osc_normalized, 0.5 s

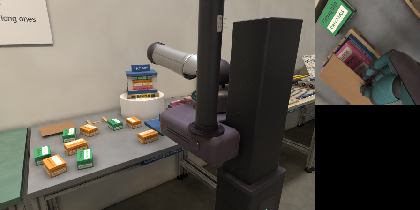R 556 -346 958, 96 2 -28, -28 -13 -95, 0, tips 14 39 124, 23 52 125, 2 48 124, -10 43 56, -22 42 51. Base. Camera -392 490 1275, 82 -49 -29, -52 -86 -3

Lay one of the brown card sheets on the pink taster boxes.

[-0.001, -0.017, -0.124, -0.065, -0.005, -0.019, 1.00, 0.000, 0.000, 0.000, 0.000, 0.000, 0.000, 0.000, 0.000, 0.000, 0.000, 0.000, 0.000, 0.000, 0.000, 0.000, 0.000, 0.000, 0.000]
